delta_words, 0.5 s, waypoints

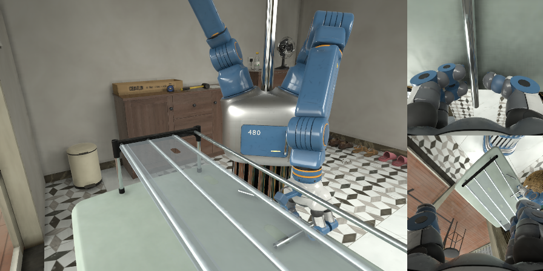R -159 -182 693, 0 100 0, 97 0 -23, 115, tips 0 -72 116, 15 70 117, -15 70 117. L 229 377 464, 5 99 -10, -52 11 85, 22, tips 0 23 106, 15 -22 109, -15 -22 109. Camera 1141, -1 32 95, 100 2 0

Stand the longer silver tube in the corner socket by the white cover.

R near 1i500500500 L right 1 down 6 near 1 tipaway 0 close 7t500497501i500505500m500505500
